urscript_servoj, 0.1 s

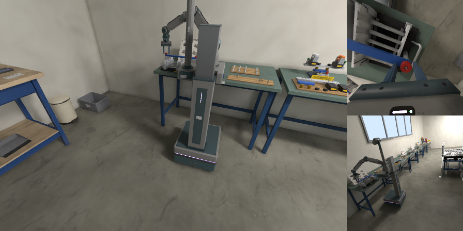R joints -33 56 40 76 -38 61 -122, 409 512 163, 0 0 -100, -35 94 0, 43. Torso joints 610. Base. Camera -1295 -133 569, 78 26 -57, 31 -95 0
servoj([-0.5787, 0.9782, 0.7013, 1.3296, -0.6548, 1.0702, -2.1283])
rq_move(156)
set_torso([0.610])
set_base([0.000, 0.000, 0.0000])

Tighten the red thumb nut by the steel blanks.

servoj([-0.5683, 0.9868, 0.7234, 1.3285, -0.6760, 1.0785, -2.2370])
